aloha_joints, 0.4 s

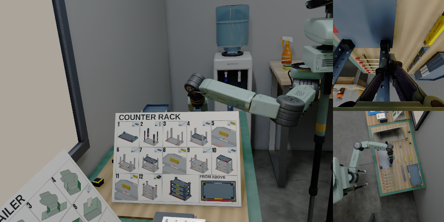R joints -74 92 78 97 56 87 -117, 693 85 106, -1 -56 -83, 100 0 -1, 3. Torso joints 617. Base. Camera 570 1414 627, 19 -92 -33, -98 -18 -7
[-1.287, 1.598, 1.357, 1.700, 0.969, 1.524, -2.039, 0.02, 0.617, 0.000, 0.000, 0.000]

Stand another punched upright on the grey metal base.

[-1.300, 1.587, 1.354, 1.711, 0.974, 1.513, -2.029, 0.00, 0.617, 0.000, 0.000, 0.000]
